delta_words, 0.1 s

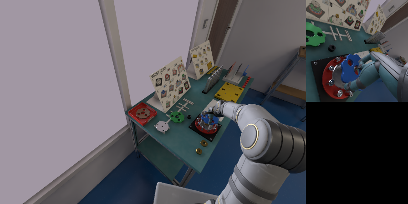R 345 583 476, 2 100 -5, 28 4 96, 58, tips 12 1 104, 18 35 54, 2 109 101. Base. Camera 1481, 0 68 73, 100 0 0

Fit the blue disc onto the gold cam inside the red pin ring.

R down 5 near 1 tipaway 0 close 15t499515500i500500500m501489505
